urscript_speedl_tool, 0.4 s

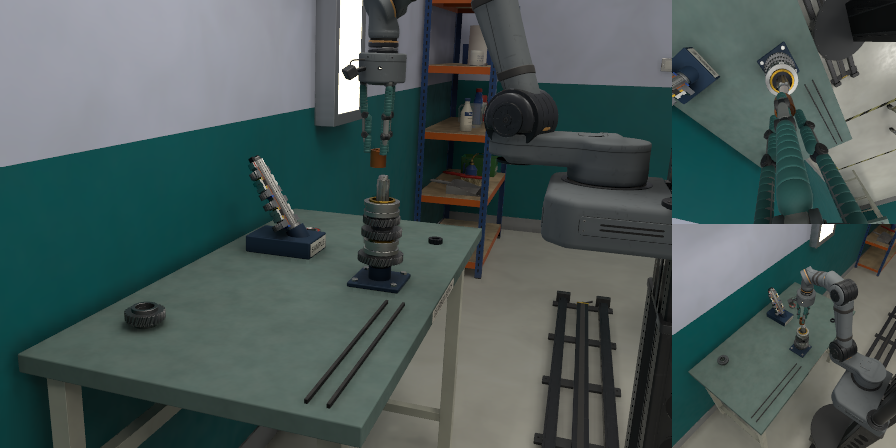R 97 203 1457, -1 100 0, 99 1 -17, 33. Base. Camera 516, 1 25 97, 100 -2 0

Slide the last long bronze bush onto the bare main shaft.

speedl(in_tool([0.019, 0.022, 0.036, 0.00, 0.00, 0.00]), a=5)
rq_move(208)
set_base([0.000, 0.000, 0.000])
